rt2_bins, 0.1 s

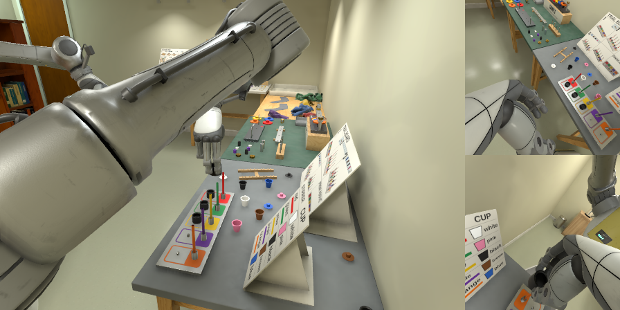R 541 -12 278, 2 -3 -100, -79 -61 1, 25, tips 15 30 134, 25 71 135, 6 70 135, -11 47 60. L 469 401 339, -25 -65 -72, -84 -23 50, 47, tips 13 -19 134, 26 -82 136, 7 -82 136, -11 -43 71. Base. Camera 115 -455 579, 68 61 -40, 67 -74 1

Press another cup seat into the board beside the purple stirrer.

0 123 145 123 127 127 131 231 128 128 128 128 128 128 128 128 128 128 128 128 128 128 128 128 128 128 140 128 128 128 128 128 128 128 128 128 128 128 128 128 128 128
